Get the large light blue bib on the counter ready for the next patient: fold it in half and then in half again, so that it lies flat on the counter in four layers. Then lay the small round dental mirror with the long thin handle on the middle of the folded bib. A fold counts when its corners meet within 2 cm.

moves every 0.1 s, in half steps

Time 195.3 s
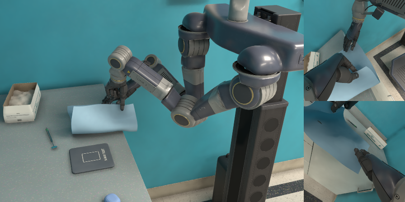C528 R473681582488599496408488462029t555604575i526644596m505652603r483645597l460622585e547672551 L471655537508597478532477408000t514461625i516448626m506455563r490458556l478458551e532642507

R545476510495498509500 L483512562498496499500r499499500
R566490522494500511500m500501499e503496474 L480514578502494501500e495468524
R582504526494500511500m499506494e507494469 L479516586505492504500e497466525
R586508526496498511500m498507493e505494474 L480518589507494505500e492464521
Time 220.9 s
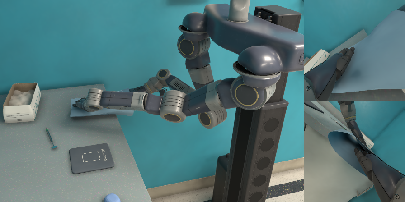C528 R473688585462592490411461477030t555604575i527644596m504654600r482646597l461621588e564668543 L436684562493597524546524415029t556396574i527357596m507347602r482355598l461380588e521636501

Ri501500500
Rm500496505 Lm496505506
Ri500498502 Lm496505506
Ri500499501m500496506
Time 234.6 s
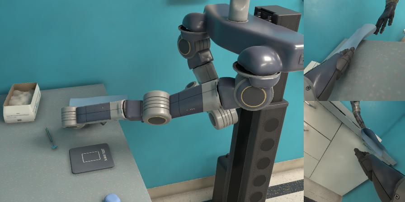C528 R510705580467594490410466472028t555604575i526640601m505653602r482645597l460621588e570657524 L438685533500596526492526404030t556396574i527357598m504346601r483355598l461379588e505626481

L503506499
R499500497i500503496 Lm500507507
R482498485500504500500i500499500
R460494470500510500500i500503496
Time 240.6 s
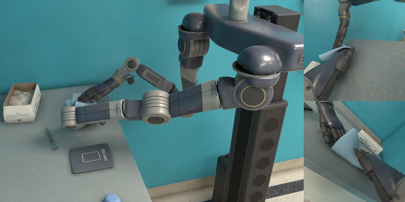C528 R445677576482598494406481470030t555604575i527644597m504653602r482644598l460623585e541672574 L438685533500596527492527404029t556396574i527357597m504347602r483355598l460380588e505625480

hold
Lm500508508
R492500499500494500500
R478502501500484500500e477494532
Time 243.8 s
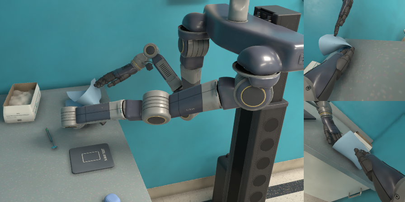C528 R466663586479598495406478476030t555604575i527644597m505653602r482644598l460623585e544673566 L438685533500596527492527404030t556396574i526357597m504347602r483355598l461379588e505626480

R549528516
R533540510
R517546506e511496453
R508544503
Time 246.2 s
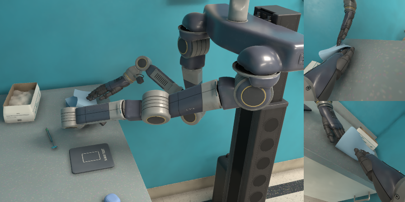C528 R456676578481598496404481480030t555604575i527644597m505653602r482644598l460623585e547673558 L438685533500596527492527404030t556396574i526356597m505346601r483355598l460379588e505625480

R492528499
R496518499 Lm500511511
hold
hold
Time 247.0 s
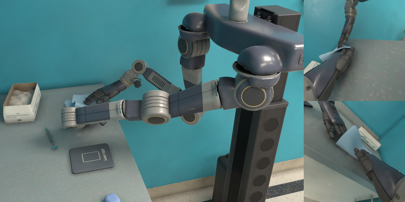C528 R452680578480598495405480476029t555604575i526643597m505653602r482644598l460623585e546673559 L438685533500596527492527404030t556396574i527356597m504346601r483355598l461379588e505625480

R482504502499484502500
R483502500499484502500
R485502499499488502500i501501500
R492500499499494502500 Lm499512512
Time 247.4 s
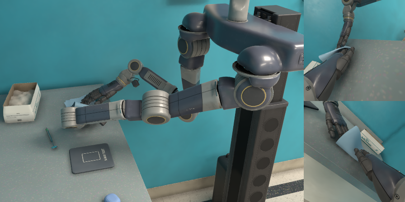C528 R448681578480598492408479466030t555604575i527644596m505653602r482644598l460623585e543673565 L438685533500596527492527404030t556396574i527357597m505346601r483355598l461379588e505625480

hold
hold
hold
R498508506503490499500
R495514513503482497500 L506508496m500513512
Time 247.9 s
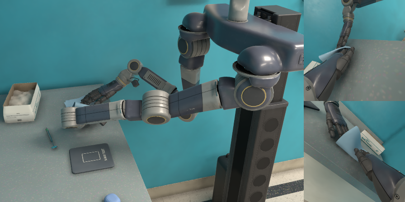C528 R448682578480598492410479463030t555604575i527644597m505653602r482644598l460623585e542673567 L438685533500596527492527404030t556396574i527357597m504346602r483355598l461379588e505625480

R498510512501488498500 L505498491
L505486481
R502500501501500498500i499499501 L508488462i500500499
Rm498498503 L510496444496498500500i500499499m501507507
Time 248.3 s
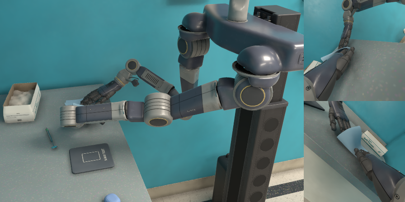C528 R447683580481598491412479458031t555604575i527644596m505655600r483645597l460623585e540673569 L438683529500597526492526404026t556396574i526358598m504352608r483355598l461379588e507629482

L513498426496496499500m501504505e519536501
L515498414496496499500m501503503
Rm498497504 L520492416498490499500m501502502
Ri500499500 L528484431498482499500m501501500
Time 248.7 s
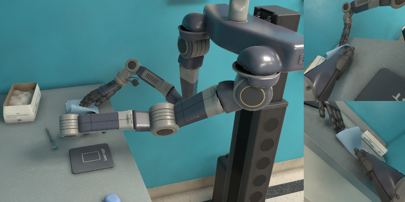C528 R447683580481598491412479458031t555604575i526644597m505655600r482645598l460623585e540673569 L441682512498597525497525403026t556396574i526356596m504355610r483355598l461379588e512638481

Rm499496504 L535474468499474497500m500495495
Rm499498502 L540468500499468497500m500493493
Ri501499501m499497503 L541466515499466497500m500494493
Ri501500501m499496504 L540466519499466497500
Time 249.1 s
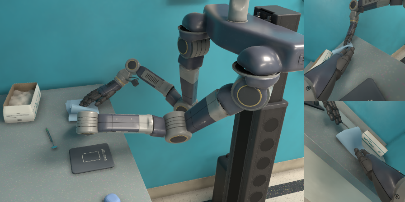C528 R447683580481598491412479458030t555604575i526643596m504655600r482645598l460623585e540673569 L448675510494597524520525405029t556396574i526356597m505348604r483355598l461379588e524649489

L539468521501466498500m500498498
L538470523500466500500e560524533
Rm500496505 L535472528500466500500l500501501
Rm500496505 L532476533501466498500l499498497
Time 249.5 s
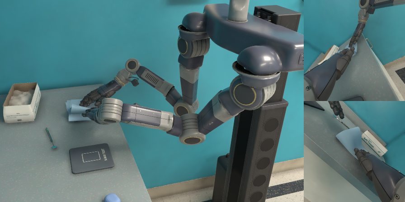C528 R447683580481598491412479458030t555604575i527643597m504654601r482644598l460623585e540673569 L456669515488597522544525414030t556396574i526356597m505346602r483355598l461380588e538655496

L530484539501466498500
Rm500495505 L526488544500466500500
L522496551501466503500
L520502556501466503500
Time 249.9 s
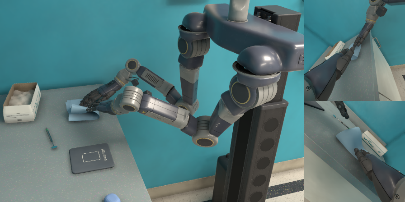C528 R447683580481598491412479458030t555604575i527643597m504654601r482644598l460623585e540673569 L461666525483597518565525429030t556396574i526356597m505346602r483355598l460379588e551660498

L518506560502466501500l500498497e554506516
Rm501495505 L516506561502466501500
L513506562502466501500
Rm501495506 L511508564501466503500
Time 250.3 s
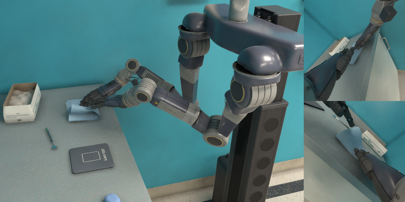C528 R447683580481598491412479458030t555604575i527643597m504653601r482644598l460623585e540673569 L464668539478597514582526449030t556396574i526356597m505346602r483355598l461380588e562660502

L508520558501468503500
L503534550501474503500e513502500
L498546529499486502500e501510485
L493552506e500510483
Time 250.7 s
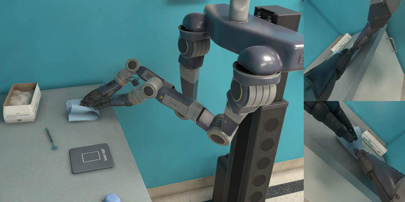C528 R447683580481598491412479458030t555604575i527643597m505654602r482644598l460623585e540673569 L464675549474596510589527464030t556396574i526356597m505346602r483355598l461380588e566660503

Rm500495506 L491546497502500501500
L489536494
R503494497 L492518497
R503486497
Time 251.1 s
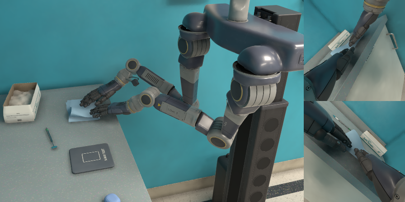C528 R447682580481598491412479458029t555604575i527643597m504653603r482644598l460623585e540673569 L462683549474596510589528465030t556396574i526356597m505346602r483355598l461380588e565662500

R503488499 L503500499
Ri500500499m500498502
Rm500499500
Rm500500499 L503498499
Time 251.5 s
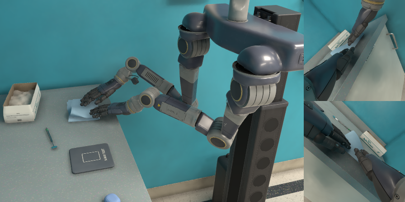C528 R448681580482598492411480458028t555604575i527643597m504650606r482644598l460623585e540673570 L462683549474596510589528465030t556396574i526356597m505346602r483355598l461379588e565662500

Rm500501498
Rm500502498
Rm500502498
hold
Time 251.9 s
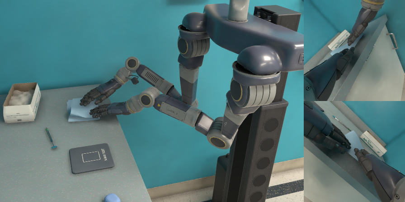C528 R448681580482598492411480458029t555604575i527643596m504652603r482644598l460623585e539673570 L462683549474596510589528465030t556396574i526356597m505346602r483355598l461379588e565662500

Rm500501499
Rm500501499
L503504499
L503510499
L503512499
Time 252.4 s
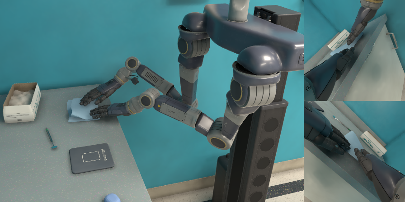C528 R448681580482598492411480458029t555604575i527643596m504653602r482644598l460623585e539673570 L462684549474596511589528465031t556396574i526356597m505345600r483355597l461379588e565662500

R501494498 L503512499
R501478498 Lm500502502
R497462501 Lm500503503
R493454512501502498500 Lm500504504
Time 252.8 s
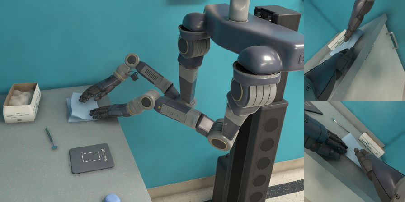C528 R447675581482598492411480458029t555604575i527643596m504653602r482644598l460623585e538672573 L462685549473596511589529465031t556396574i526356597m505345599r483354596l461379588e566663499

R488450527501506496500e468486557 Lm499504505r500502502l500501501
R481448546502508494500e461478571 Lm499504505l499498497
R475448561503510492500 Lm500505506r500502503
R469446567503512491500 L503506499m500505506r500502503
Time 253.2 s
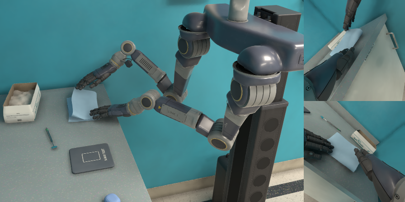C528 R442664592487599495408486464029t555604575i527643596m504653602r482644598l460623585e529667587 L462685549473596511589529465031t556396574i526356597m504345600r482354596l460380588e566663499

R470446564503512491500
R484464539502508494500 Lm500506506r500503503
R498486512 Lm500506507l500498497
hold
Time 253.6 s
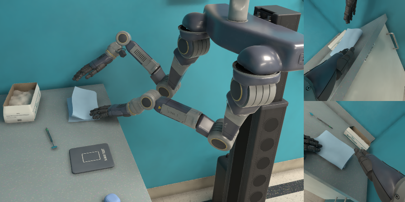C528 R439658599491599496406490468029t555604575i527643596m504653602r482644598l460623585e521661597 L462685549472595511589530465031t556396574i526356597m504346601r482355597l461379588e566663499

Lm500506507
Ri500500501
Rt501498503i500497505m500492508r500499501
Rt499491510i501488512m500450525r501473519l501491508 Lm501507507r500502503
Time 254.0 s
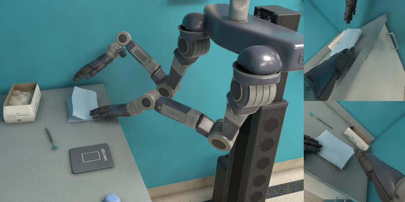C528 R439658599490599496406490468027t556603576i527642599m504648607r482643599l460622586e522661597 L462685549472595511589530465030t556396574i526356597m504346601r482355597l461380588e566663499

Rt493485515i502474520m501402506r505420517l506456520
Rt483480515i502474518m501400457r507398477l515422499
Rt479484510i501482511m501441439r506426441l516427463
Rt486490504i500490505m500485456l520463454
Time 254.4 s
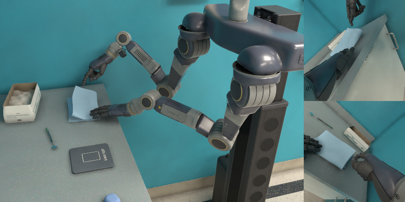C528 R439658599490599496406490468000t536582594i529614620m505540572r490536572l478538575e522661597 L462684549472595511589530465030t556396574i526356597m504346601r482355598l461380588e566663499

Rt493497499i500495502l507494471 Lr500502502
Rt499497501m500500496r500501495l500500491 Lr501502501
R496500499i500499501r500501498l500500497
R474502497502494494500t500497501l500500498 Lm500507507
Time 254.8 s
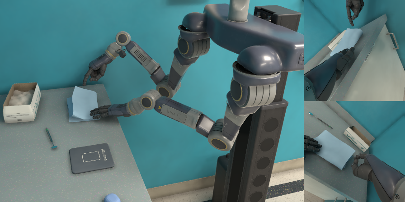C528 R438658599491600496406490468000t533579595i529611621m505540564r490538559l478537557e521661597 L462684549472595511589530465030t556396574i526356597m504346601r483356597l461380588e566663499

R448502496505488487500t500499500l500500498
R432504494508486484500l500500498
R428508493507484486500 Lr500501502
R448522489506488489500l500501499
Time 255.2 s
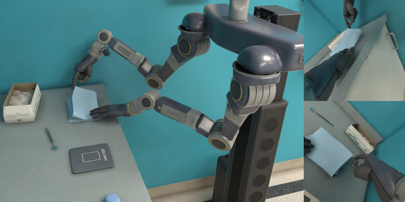C528 R423660598503600501410503457000t533578594i529610622m505540564r490538559l478537555e508652602 L461685549472595511589530465030t556396574i526356597m504347601r483355598l461379588e566663499

R473536488504494495500
R492540488501498498500
R501538492 Lm500506508
R504534495e514512497
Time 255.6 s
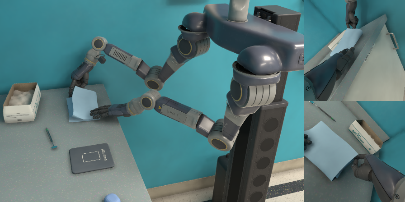C528 R421669596505600502411505456000t533578594i529610622m505540564r490538559l478538555e507652600 L462685549472595511589530465030t556396574i526356597m504346601r483355598l461379588e566663499

R503528497 Lr499501501
R503516499 L503502499m501505506
L501496498
L501494498m501504504
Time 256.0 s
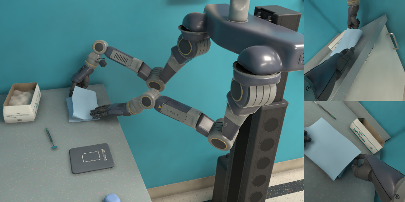C528 R421672596504600502410504456000t533578594i529611621m505540564r490538559l478538555e509654600 L462684549473596511589529465030t556396574i526356597m505347603r482356598l461379588e566663499

L501492498r500499499
Ri499499500 L504494495499506497500m500504503
L505498493499512497500r501499499
Ri499498500 L503502491499514497500m500501500
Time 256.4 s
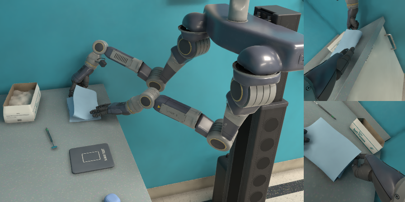C528 R421672596504600501410504456000t533578594i529611621m505540564r490538559l478538555e509654600 L462682548474596512587529460028t556396574i526356597m504351607r482355597l461379588e565663499

L503502492499512497500m500500498l500501501
L504502495499508497500m500499496
Lm500497494l499498497
Lm500496493l499496495
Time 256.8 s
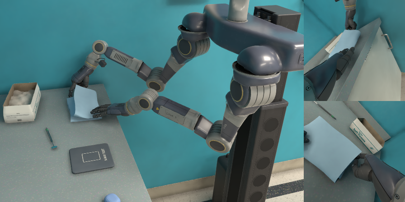C528 R421672596504600501410504456000t533578594i529610621m505540564r490538559l478538555e509654600 L462683547475596513585528455029t556396574i526356597m504348602r483355597l461381590e564664497

Ri499498501 Lm500497495
Lm500501500
Lm500502504
Lm500501503
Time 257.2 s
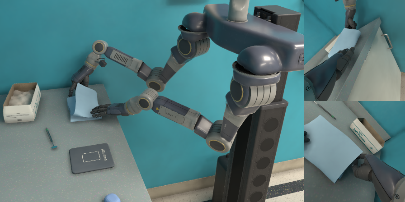C528 R421672596504600502410504456000t533578594i529610621m505540564r490538559l478538555e509654600 L462683547475596513585528455030t556396574i526356597m504347602r483355597l460379588e564663497

Ri500497502 Lm500501503
Lm500499500l500501501
Ll500498497
hold
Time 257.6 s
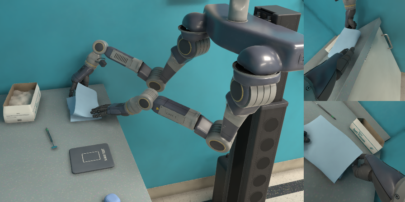C528 R421672596504600501410504456000t533578594i529610622m505540564r490538559l478538555e509654600 L462683547475596513585528455030t556396574i526356597m504346602r483355597l461380589e564663497

hold
hold
L501506498
Ri499498500 L501510498
L503512499
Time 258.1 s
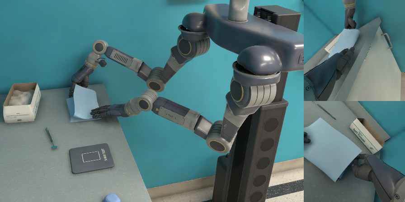C528 R421672596504600501410504456000t533578594i529610622m505540564r490538559l478538555e509654600 L462684547475596513585528455031t556396574i526356597m504345600r483355597l461379588e564664497

R503500499503498497500 L503512499m500501500
R494488504504490495500 L503510499
R480476508505480491500i500498501 Lm500503503r500501501
R461476501506474489500i501500500 Lm500504505r500502502
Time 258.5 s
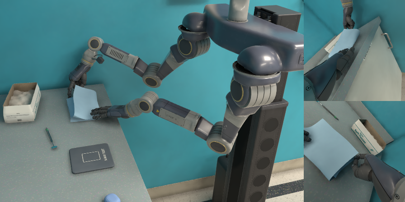C528 R418669597508600505416510447000t533578594i528608622m505540564r490538559l478538555e505649602 L462685547474596513585529456031t556396574i526356596m504344598r483354596l461379588e565664496

R450484490508470490500i501501500 L503504499
R459490478507468492500 Lm500505506r500503503
R476494472507470494500i500501500
R495498473503472497500 Lm500506506
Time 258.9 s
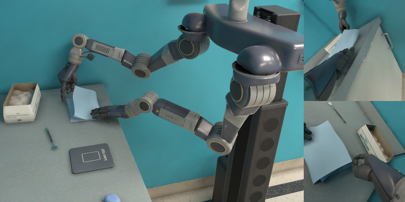C528 R410668593512598512431518429000t533578594i529609622m505540564r490538559l478538555e492638601 L462685547474596513585529456031t556396574i526356597m504345600r483355597l461379588e565664496

R508500477500478500500 Lm500506507
R517502489499488502500 Lr499502503
R523500502
R522500510 Lm501506507
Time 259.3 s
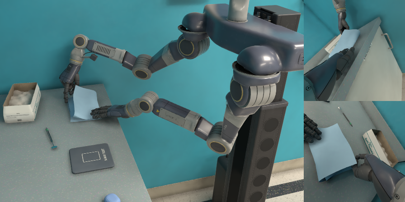C528 R414668592511599513437517424000t533578594i529610622m505540564r490538559l478538555e493639601 L462685548474596513585530456031t556396574i526356597m504345600r482355597l461379588e565664496

R519498511
R517498511 Lm501506507l500501501
R514498509 Lm501507507r500502502l499498497
hold
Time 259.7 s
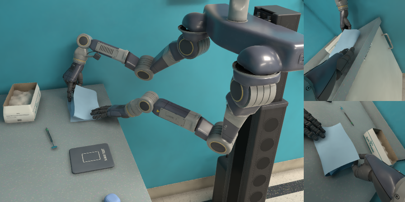C528 R416668594511599513437517424000t533578594i529610622m505540564r490538559l478538555e495640603 L462684548473595514585530456030t556396574i526356597m504346601r482355598l461380589e565664496

hold
hold
R500504500 Lm500506507
R500508500
R502508501 Lr500501501
